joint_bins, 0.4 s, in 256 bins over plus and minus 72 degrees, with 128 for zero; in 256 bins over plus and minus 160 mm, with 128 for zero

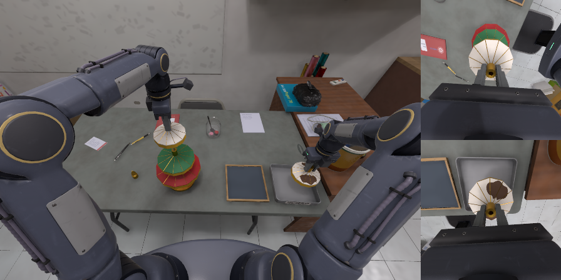R joints 15 29 -19 94 -11 49 -24, 432 -439 175, 0 0 -100, 0 -100 0, 21. L joints -28 28 -13 76 -13 83 117, 494 135 387, 0 0 -100, -99 -15 0, 20. Torso joints 530. Base. Camera 51 -3 802, 66 -2 -75, -3 -100 0

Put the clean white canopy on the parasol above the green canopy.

128 128 128 128 128 128 128 0 128 128 128 130 128 125 128 0 128 128 128 128
